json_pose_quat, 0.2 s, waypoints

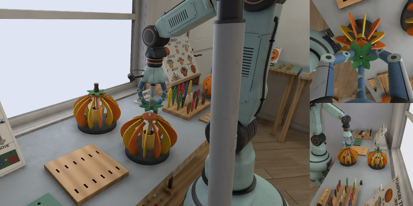R 288 -23 220, 0 -1 -100, 62 -79 0, 44, tips 0 -28 145, 27 15 145, -28 16 145. Base. Camera -176 614 564, 53 -75 -40, -80 -60 8
{"arm": {"position": [0.288, -0.023, 0.220], "rotation": [0.003, 0.945, 0.327, -0.003], "gripper": 0.044, "thumb": [0.000, -0.028, 0.145], "index": [0.027, 0.015, 0.145], "middle": [-0.028, 0.016, 0.145]}, "base": [0.000, 0.000, 0.000]}

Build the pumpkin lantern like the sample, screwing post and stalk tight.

{"arm": {"position": [0.288, -0.020, 0.210], "rotation": [-0.001, 0.944, 0.329, -0.001], "gripper": 0.029, "thumb": [0.000, -0.019, 0.142], "index": [0.014, 0.008, 0.140], "middle": [-0.016, 0.010, 0.141]}}
